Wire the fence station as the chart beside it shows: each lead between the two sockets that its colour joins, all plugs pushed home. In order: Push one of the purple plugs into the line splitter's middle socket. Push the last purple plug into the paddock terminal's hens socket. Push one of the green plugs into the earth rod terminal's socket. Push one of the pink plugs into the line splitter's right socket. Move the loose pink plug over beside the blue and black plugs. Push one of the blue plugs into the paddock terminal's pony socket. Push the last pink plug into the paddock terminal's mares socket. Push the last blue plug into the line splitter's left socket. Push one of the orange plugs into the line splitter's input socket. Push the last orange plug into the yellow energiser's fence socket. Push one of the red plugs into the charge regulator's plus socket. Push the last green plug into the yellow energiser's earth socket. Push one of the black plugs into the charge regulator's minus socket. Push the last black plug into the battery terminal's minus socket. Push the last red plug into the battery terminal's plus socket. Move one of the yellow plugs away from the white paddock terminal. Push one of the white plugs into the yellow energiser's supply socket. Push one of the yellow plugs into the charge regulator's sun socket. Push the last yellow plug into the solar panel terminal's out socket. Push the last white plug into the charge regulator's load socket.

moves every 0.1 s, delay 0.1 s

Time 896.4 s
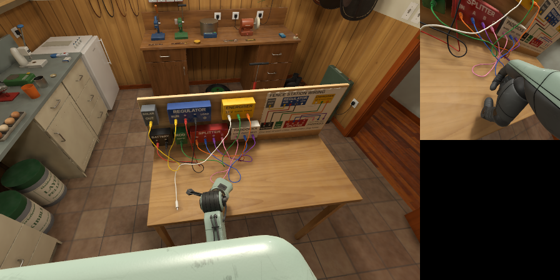C548 R505711350489599508549498587011t522535628i523578631m508552589r487548579e510669235 E583548

R486499498502483503500
R486500498501483503500
R485500499500482503500
R485500499500482503500
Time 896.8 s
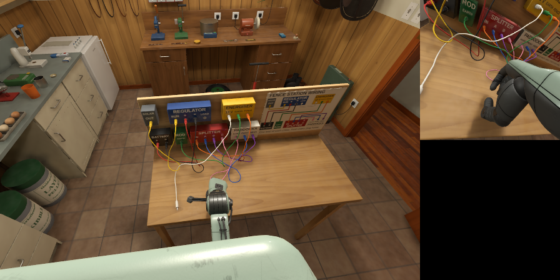C548 R498710349483598506525498597011t522535628i523578631m508552589r487548579e510669232 E583548

R484500499500483502500
R484500499499483502500
R484501499498482503500
R486501499499482503500
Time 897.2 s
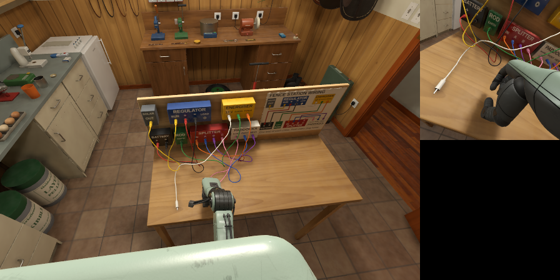C548 R491710348479598500498499600011t522535628i523578631m508552589r487548579e510669235 E583548

R486501499499483502500
R486502499499483502500
R486502500498482503500
R487502500498482503500
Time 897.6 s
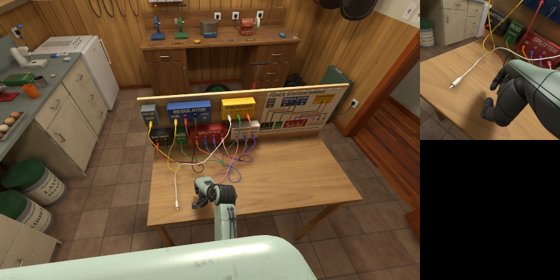C548 R485711347477597493471500596011t522535628i523578631m508552589r487548579e510669241 E583548

R487502501498483502500
R487503500498483502500
R487503500498482502500
R488502500499482502500
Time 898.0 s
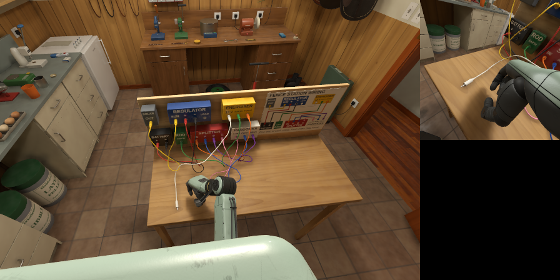C548 R479712346477596484446501584011t522535628i523578631m508552589r487548579e510668249 E583548

R488502500498483502500
R488503500498483502500
R488503500498482502500
R488503500498483502500
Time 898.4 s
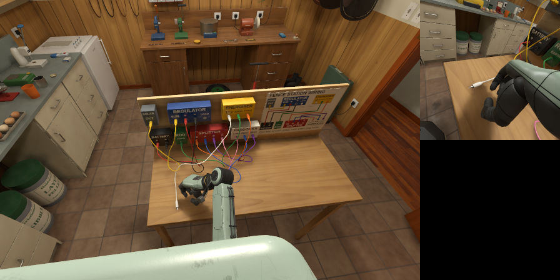C548 R474713346480595476425501566011t522535628i523578631m508552589r487548579e510666259 E583548

R488503501497483502500
R488503501497483502500
R488503501498483502500
R488504500498482502500
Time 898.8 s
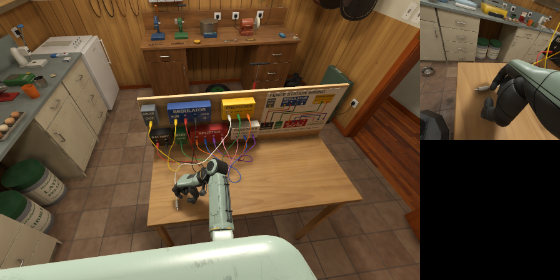C548 R470715346485593467410501544011t522535628i523578631m508552589r487548579e509662271 E583548

R488504499498482501500
R488504500498483501500
R488504500498483501500
R489503500498484501500
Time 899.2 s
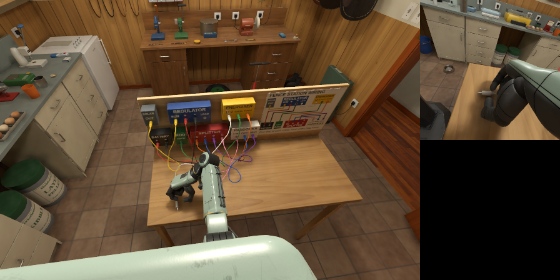C548 R465717346493592461402500518011t522535628i523578631m508552589r487548579e506656283 E583548

R491502500498486501500
R493502500498489500500
R494502500499491500500
R496501500500494500500
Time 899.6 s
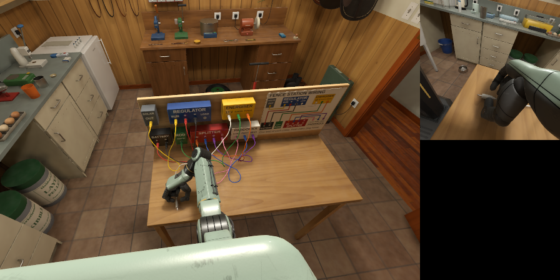C548 R462718346500591458400499498011t522535628i523578631m508552589r487548579e502650293 E583548

R498500500500497500500
R499500500
hold
hold
hold
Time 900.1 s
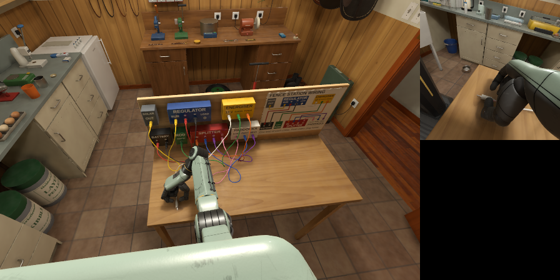C548 R462718346502591458400499493011t522535628i523578631m508552589r487548579e500647296 E583548

R500502500500499500500
R499504500499499501500
R498508500499498501500
R498512500499498501500
R498513500499497502500
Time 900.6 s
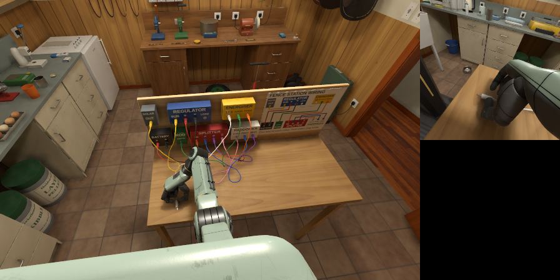C548 R461720346502590457400498491011t522535628i523578631m508552589r487548579e500646298 E583548

R498512500499497502500
R498509500
R499505500500499501500
hold
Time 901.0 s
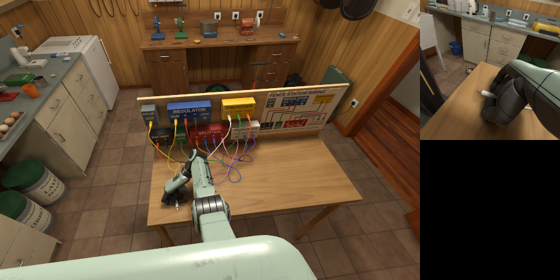C548 R460725346502589455401496488011t523535628i523578631m508552589r487548579e499640304 E583548

Rt499500501
Rt498500501
hold
R500503499t498501501i500498500
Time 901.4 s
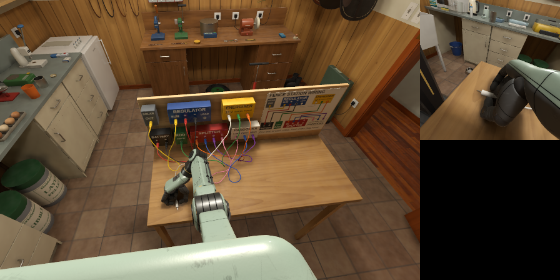C548 R460725346502589455401495487011t523535628i523578631m508552589r487548579e499639305 E583548

Rt499504501i501495500
hold
Ri501495500
Rt498502500i500495500
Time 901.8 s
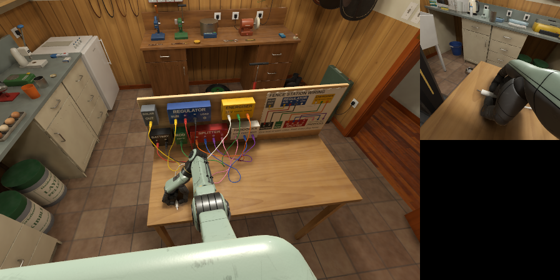C548 R460725346502590455401495487006t524538628i524574631m508552589r487548579e498639305 E583548

Rt498502500i500495500
Rt498502500i500495500
R499502498t498502501i500495500
Rt498499501i500499500
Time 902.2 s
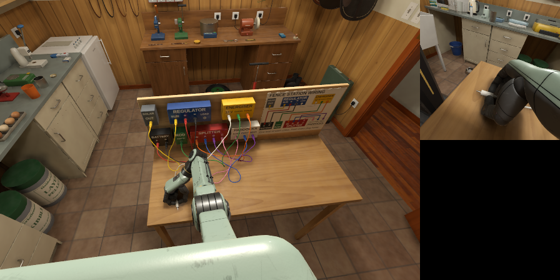C548 R460725346502590455401495487001t524540628i524568631m508552589r487548579e498639305 E583548

Rt499501499i501498498m500500499r500500499
Rt499503498i501496497m500500496r500500496
Rt500504498
Rt500505499i501496498m500500496r500500496
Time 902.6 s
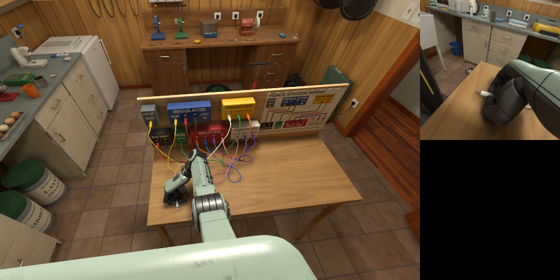C548 R460726346502589455401495487001t523540627i525566630m508552586r487549577e499639305 E583548

Rm500500496r500500497
Rm500500496r500500497
Ri500496498m500500496r500501497
Rm500500496r500501497
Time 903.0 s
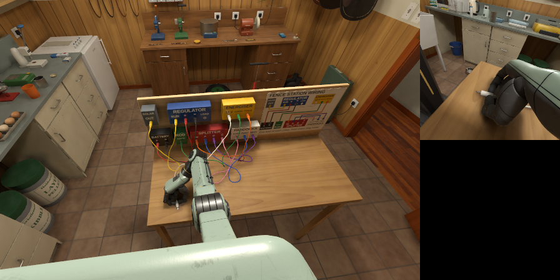C548 R460726346501589455401495487000t524540627i525566630m508552581r487549573e499639305 E583548

Rt500506499i501495498m500500496r500501497
R499499499t500507498i501494497m500501497r500501497
R499496499
R500493499i501494498m500501499r500501498
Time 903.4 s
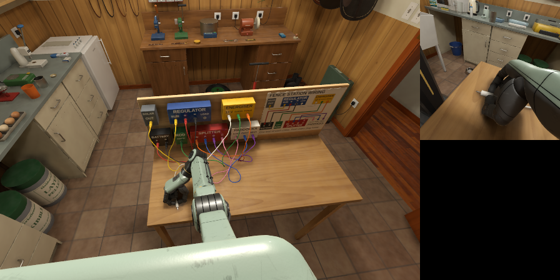C548 R460725346501589455401495487000t523541628i525566630m508553577r486550569e499639305 E583548

R501491500t500504499i501496499m500501499r500501499
R500490500t500503499i500497499m500500501r500501500
R500490499r500500501
R500493499r500500502
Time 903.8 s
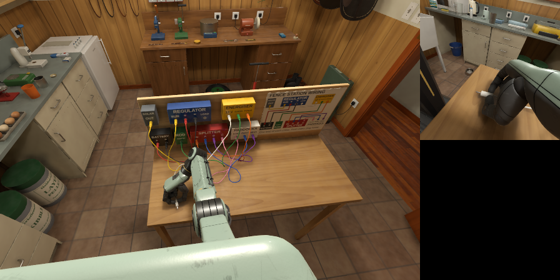C548 R460721346501590455401495487000t523541628i525567631m508554577r486551568e499642302 E583548

Rm500500501
R500500500
hold
hold
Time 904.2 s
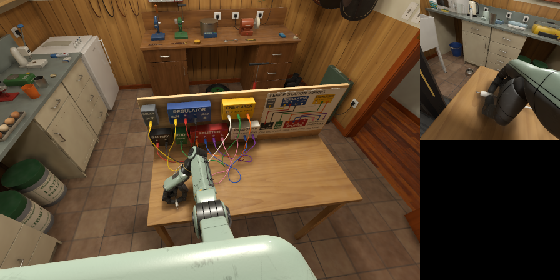C548 R460720346501589455401495487000t523541628i525567631m508554578r486551569e499643301 E583548

hold
hold
hold
hold
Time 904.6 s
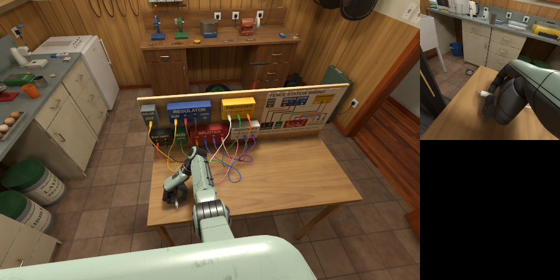C548 R460720346501589455401495487000t523541628i525567631m508554578r486551569e499643301 E583548

hold
hold
hold
hold
R501498500500501500500
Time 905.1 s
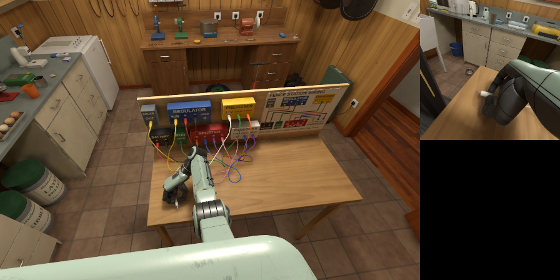C548 R460720346501589455401495487000t523541628i525567631m508554578r486551569e499643301 E583548

R502497500500503500500
R503494500500506499500
R505491500500509499500
R507488501501512499500
